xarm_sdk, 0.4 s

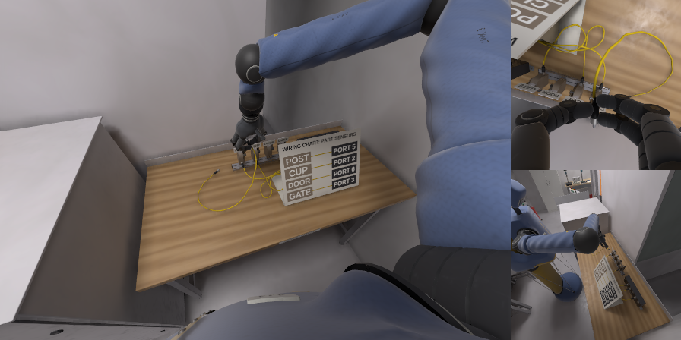R 718 -153 260, 30 -1 -95, -26 96 -10, 5, tips 0 -16 158, 15 9 160, -15 14 159. Base. Head -15 48. Camera 132 -26 768, 64 -17 -75, -26 -97 0
arm.set_servo_cartesian([717.9, -152.9, 259.5, -174.2, 16.6, -163.1])
arm.set_gripper_position(26)
arm.move_thumb(0.0, -15.6, 158.0)
arm.move_index(15.2, 9.5, 160.1)
arm.move_middle(-15.2, 13.7, 159.4)
base.move(0.0, 0.0, 0.0)
head.move(-15.0, 48.1)

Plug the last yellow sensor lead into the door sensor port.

arm.set_servo_cartesian([739.0, -220.7, 204.4, -178.6, 1.6, -171.8])
arm.set_gripper_position(0)
arm.move_thumb(0.0, -8.7, 154.1)
arm.move_index(15.2, 2.6, 156.5)
arm.move_middle(-15.2, 7.9, 156.5)
